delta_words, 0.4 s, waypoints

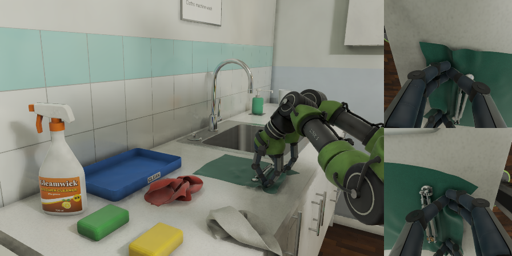R 301 362 954, -1 100 0, 88 1 -48, 0, tips 0 -6 147, 12 5 147, -12 7 148. L 223 362 842, 0 100 1, -83 -1 56, 0, tips 0 5 146, 12 -4 147, -12 -4 148. Base. Camera 381, 0 24 97, 100 -1 0

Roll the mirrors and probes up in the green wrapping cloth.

R right 1 down 4 tipaway 0 open 1t500524486i500482491m500480490 L right 1 down 3 near 1 tipaway 0t500475484i500520488m500521488 B500500500
